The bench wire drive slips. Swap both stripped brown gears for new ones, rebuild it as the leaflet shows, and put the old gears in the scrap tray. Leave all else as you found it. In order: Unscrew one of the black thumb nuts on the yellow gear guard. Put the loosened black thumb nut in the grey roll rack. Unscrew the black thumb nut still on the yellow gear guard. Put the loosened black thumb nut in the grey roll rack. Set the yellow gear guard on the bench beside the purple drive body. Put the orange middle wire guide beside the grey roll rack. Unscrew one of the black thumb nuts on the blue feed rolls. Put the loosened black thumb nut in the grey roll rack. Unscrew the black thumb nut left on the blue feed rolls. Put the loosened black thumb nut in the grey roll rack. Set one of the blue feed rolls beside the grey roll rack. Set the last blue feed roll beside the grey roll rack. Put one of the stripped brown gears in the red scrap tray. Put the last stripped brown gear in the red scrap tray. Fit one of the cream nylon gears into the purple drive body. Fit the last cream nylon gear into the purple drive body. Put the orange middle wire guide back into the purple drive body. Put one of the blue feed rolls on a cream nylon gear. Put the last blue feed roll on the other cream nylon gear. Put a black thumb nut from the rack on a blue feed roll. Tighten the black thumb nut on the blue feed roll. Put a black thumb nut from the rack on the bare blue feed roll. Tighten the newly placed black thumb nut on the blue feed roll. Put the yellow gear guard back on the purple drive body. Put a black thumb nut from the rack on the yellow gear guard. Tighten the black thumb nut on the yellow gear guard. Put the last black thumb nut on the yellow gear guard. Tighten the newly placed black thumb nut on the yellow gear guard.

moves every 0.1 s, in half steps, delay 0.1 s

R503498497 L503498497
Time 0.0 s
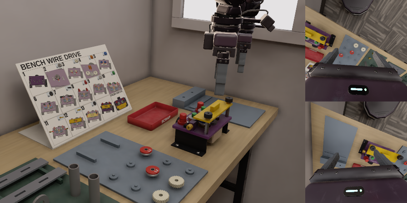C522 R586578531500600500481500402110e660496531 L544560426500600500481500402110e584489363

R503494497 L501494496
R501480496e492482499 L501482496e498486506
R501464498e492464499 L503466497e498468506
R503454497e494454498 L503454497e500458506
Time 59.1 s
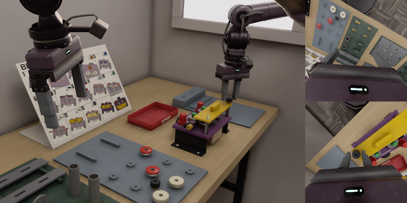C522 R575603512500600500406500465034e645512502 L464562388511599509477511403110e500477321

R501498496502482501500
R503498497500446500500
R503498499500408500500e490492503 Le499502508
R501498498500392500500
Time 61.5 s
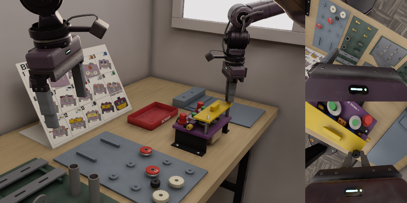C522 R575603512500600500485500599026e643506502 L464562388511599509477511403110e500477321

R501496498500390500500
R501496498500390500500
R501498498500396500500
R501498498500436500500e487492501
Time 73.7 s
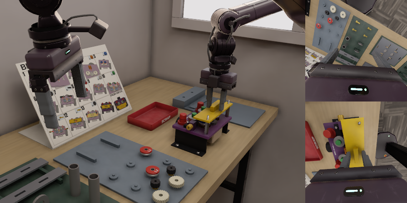C522 R559605497501600500582499443034e627506503 L464562388511599509477511403110e500477321

hold
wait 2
R503498499502500501466
hold
hold
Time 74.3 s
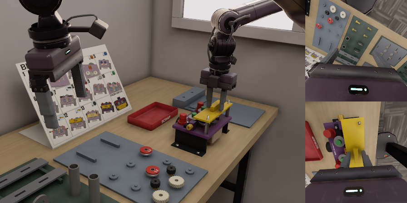C522 R560605497500600500582500443034e627506503 L464562388511599509477511403110e500477321

hold
hold
hold
R501490498
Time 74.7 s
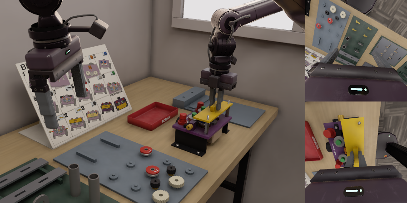C522 R560605497500600500582500443013e627506503 L464562388511599509477511403110e500477321

R499476497
R497456497499504502500
R496440494499510502500
R472434489499530502500e478468496
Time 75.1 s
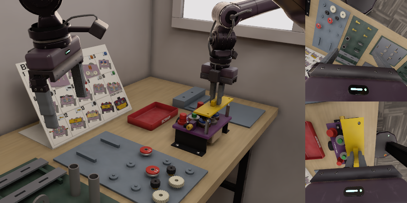C522 R559599497500600500581500441013e628505503 L464562388511599509477511403110e500477321

R440438478500558500500e435452489
R409450470501582498500e396454480
R386468463499598497500e376468470
R375486463500604500500e372486460
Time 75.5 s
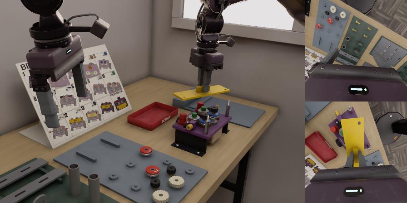C522 R544587492500600500542500409013e617496501 L464562388511599509477511403110e500477321

R379502464502606501500e379510454
R396526469501602503500e394532453
R421556477501590503500
R449588486501566503500
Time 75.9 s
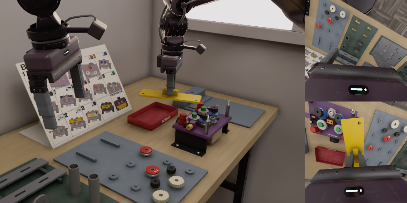C522 R516593484501600500458501409013e586500489 L463562388511599509477512403110e500477321

R475614492499536502500
R493622497499516502500
R504620501
R507598505
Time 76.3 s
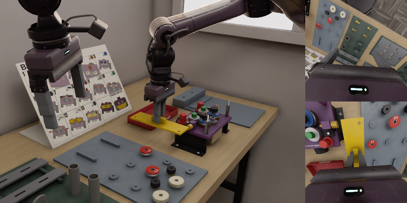C522 R511615483501600500443500418013e580513485 L464562388511599509477511403110e500477321

R507568505
R507542505
R506522502
R503510499
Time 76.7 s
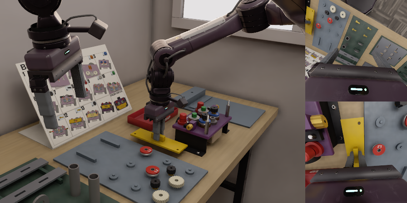C522 R512629483500600500443500418013e578523481 L464562388511599509477512403110e500477321

R503504499
R503502499
hold
hold
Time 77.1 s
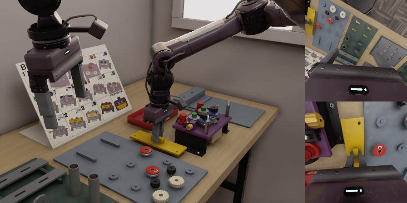C522 R511631483500600500443500418013e577524481 L464562388511599509477512403110e500477321

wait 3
R506498502
hold
R506498500
hold
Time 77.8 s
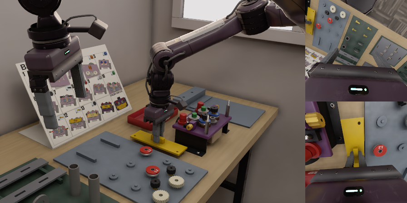C522 R511631483500600500443500418013e577524481 L464562388511599509477512403110e500477321

hold
R503504499
R503510499
R504514500
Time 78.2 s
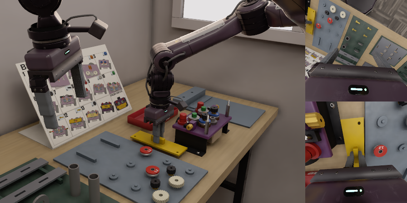C522 R512632483500600500443500418013e577525481 L464562388511599509477512403110e500477321

R504512501
R502508501
hold
R504500500
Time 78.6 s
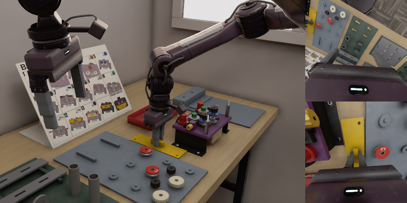C522 R511634484500600500443500418013e576527479 L464562388511599509477512403110e500477321

R504498500
hold
hold
R504498500500502500514
R504498500500500500507
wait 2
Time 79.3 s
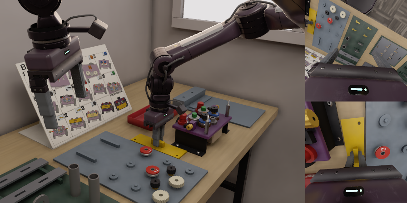C522 R512634484500600500443500418017e576527479 L464562388511599509477512403110e500477321

R504488500
R504470500
R505442498500496500500
R509412499500490500500
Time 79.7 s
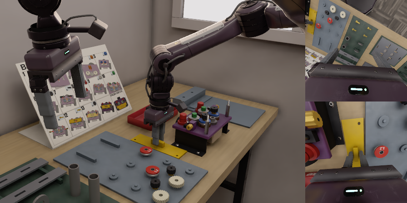C522 R511631484500600500443500418020e577525480 L464562388511599509477512403110e500477321

R517392505500468500500
R534386511500438500500e534418533
R556402522500416500500e549418535
R578432536500402500500e565434537
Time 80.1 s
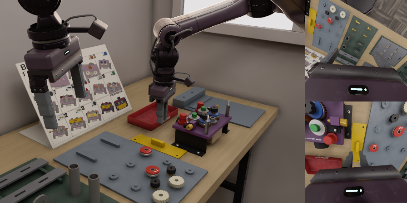C522 R516606485499600501475500403020e588506491 L464562388511599509477512403110e500477321

R600466546499396497500e580454538
R617492553499396497500e591468536
R616510550498402499500e594490533
R604522542500412500500e582514526
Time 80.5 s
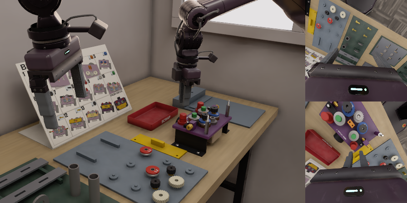C522 R535600494500600500543500410020e603498497 L464562388511599509477512403110e500477321

R576530530500434500500e562526518
R540536518501464498500e522530509
R514530508501484498500e497522503
R502516501e494506500
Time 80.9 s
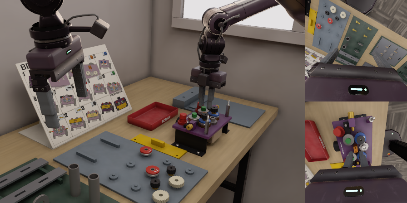C522 R552607502500600500581500441020e618503502 L464562388511599509477511403110e500477321

R502506501
R503500499
R504500500
hold
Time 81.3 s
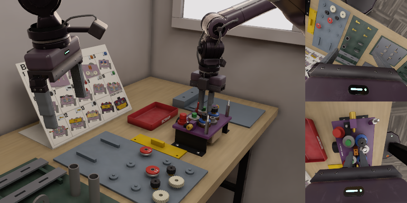C522 R552609502500600500582500443020e618503502 L464562388511599509477511403110e500477321

hold
hold
hold
hold
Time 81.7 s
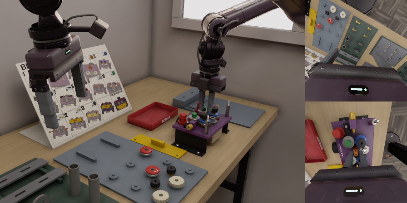C522 R552610502500600500582500443020e618504502 L464562388511599509477511403110e500477321

R501498496
R500498496
hold
hold
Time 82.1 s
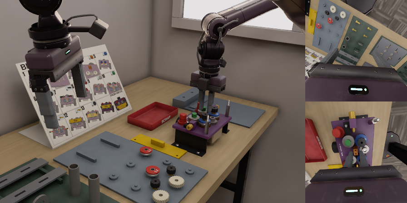C522 R552610502500600500582500443020e617504502 L464562388511599509477511403110e500477321

hold
R501510498
R501522498
R503524499502500501500
R502520501
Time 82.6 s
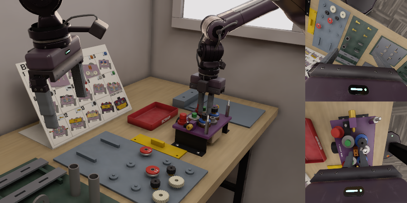C522 R552613502500600500582500443020e616506502 L464562388511599509477511403110e500477321

R502512501
R502504501
hold
hold
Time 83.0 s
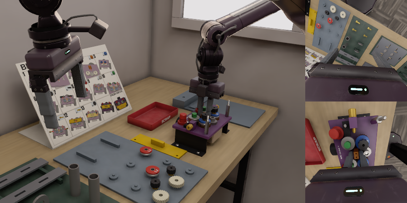C522 R552615502500600500582500443020e616506502 L464562388511599509477511403110e500477321

R501500498500500500489
hold
R503498499
hold
hold
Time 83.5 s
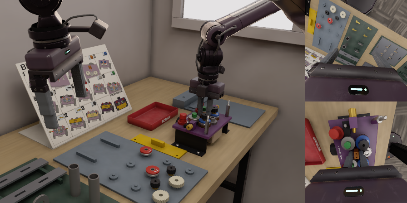C522 R552615502500600500582500443020e616507502 L464562388511599509477511403110e500477321

hold
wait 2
R501496498500500500495
R503484499
R503466499
